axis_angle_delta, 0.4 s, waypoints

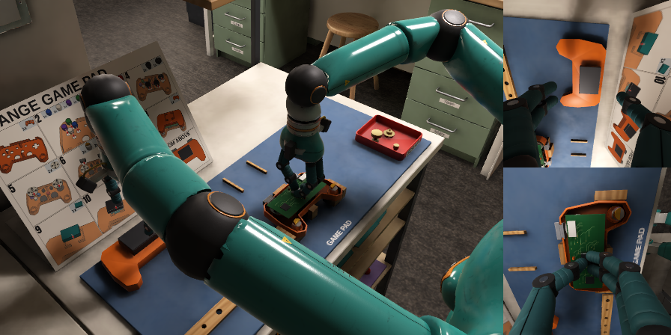R 504 -63 72, 0 0 -100, -100 1 0, 0, tips 0 -8 145, 12 7 145, -12 7 147. L 672 212 117, 0 0 -100, 100 -2 0, 88, tips 0 53 146, 12 -52 147, -12 -52 147. Base. Camera 147 525 720, 47 -58 -66, -78 -63 0

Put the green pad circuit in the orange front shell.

right position: 0.0 0.0 -0.1; rotation: -0.44 -0.53 -0.73 0.5; thumb: 0.0 0.1 -0.1; index: 0.0 0.1 0.0; middle: 0.0 -0.1 -0.1
left position: 0.0 0.0 -1.6; gripper: 8.8; thumb: 0.0 0.0 0.0; index: 0.0 0.0 0.0; middle: 0.0 0.0 0.0
base: 0.0 0.0 0.0
